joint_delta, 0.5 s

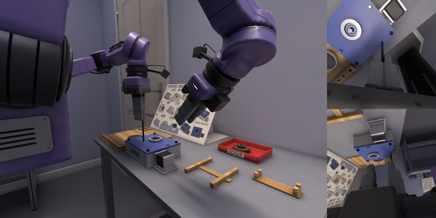R joints 170 7 -20 129 65 -77 63, 372 -215 175, 0 71 -71, -100 0 0, 24. L joints 108 15 89 111 -39 -105 -105, 340 -44 160, 1 -1 -100, -81 -59 0, 4. Torso joints 672. Base. Camera 86 -498 253, 61 78 -14, 79 -61 -2

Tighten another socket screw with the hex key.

R498500500501500503497500 L650640380619539613970496 T502 B500500500
